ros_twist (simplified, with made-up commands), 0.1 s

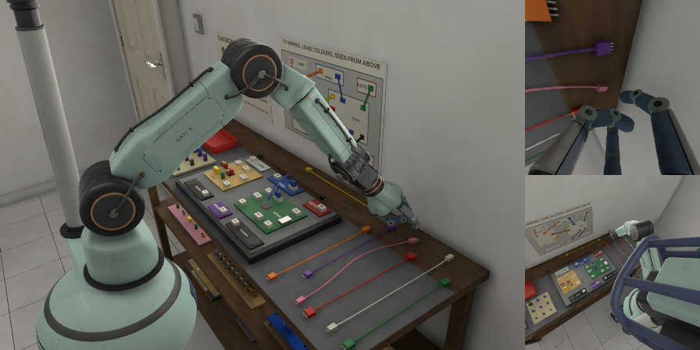R 657 -183 58, 53 -31 -79, 68 -39 62, 27, tips 0 22 116, 18 11 147, -18 11 147. Base. Camera -118 -802 758, 43 76 -49, 84 -53 -8

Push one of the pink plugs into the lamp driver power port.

twist: {linear: {x: 0.000, y: 0.000, z: 0.000}, angular: {x: 0.00, y: 0.00, z: 0.00}}
gripper: {position: 0.030}
thumb: {thumb_x: 0.000, thumb_y: -0.014, thumb_z: 0.022}
index: {index_x: 0.000, index_y: 0.000, index_z: 0.000}
middle: {middle_x: 0.000, middle_y: 0.000, middle_z: 0.000}
cmd_vel: {linear: {x: 0.000, y: 0.000}, angular: {z: 0.00}}
